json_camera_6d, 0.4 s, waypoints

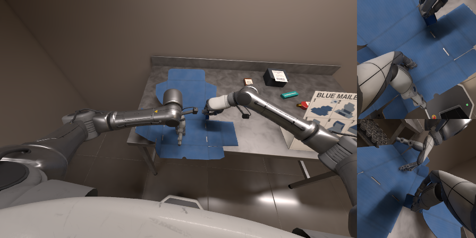R 164 -26 757, -14 34 93, -99 -6 -12, 0, tips 19 43 120, 20 58 120, 7 49 69, -11 46 62. L 17 93 701, 7 95 29, -8 30 -95, 104, tips 9 10 133, 24 -109 136, 6 -112 135, -11 -113 131. Base. Camera 678, 0 -58 -81
{"right": {"position": [0.164, -0.026, 0.757], "rotation": [-0.013, 0.937, -0.348, -0.991, -0.060, -0.124], "gripper": 0.000, "thumb": [0.019, 0.043, 0.120], "index": [0.020, 0.058, 0.120], "middle": [0.007, 0.049, 0.069], "ring": [-0.011, 0.046, 0.062]}, "left": {"position": [0.017, 0.093, 0.701], "rotation": [0.994, -0.041, -0.097, -0.080, 0.297, -0.952], "gripper": 0.104, "thumb": [0.009, 0.010, 0.133], "index": [0.024, -0.109, 0.136], "middle": [0.006, -0.112, 0.135], "ring": [-0.011, -0.113, 0.131]}, "base": [0.000, 0.000, 0.000]}

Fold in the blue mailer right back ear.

{"right": {"position": [0.161, -0.029, 0.720], "rotation": [-0.012, 0.904, -0.427, -0.990, -0.070, -0.120], "gripper": 0.001, "thumb": [0.018, 0.037, 0.121], "index": [0.019, 0.065, 0.122], "middle": [0.007, 0.048, 0.071], "ring": [-0.011, 0.046, 0.063]}, "left": {"position": [0.016, 0.104, 0.707], "rotation": [0.994, -0.046, -0.095, -0.081, 0.244, -0.966], "gripper": 0.104, "thumb": [0.009, 0.010, 0.133], "index": [0.025, -0.112, 0.135], "middle": [0.006, -0.131, 0.133], "ring": [-0.011, -0.113, 0.131]}, "base": [0.000, 0.000, 0.000]}
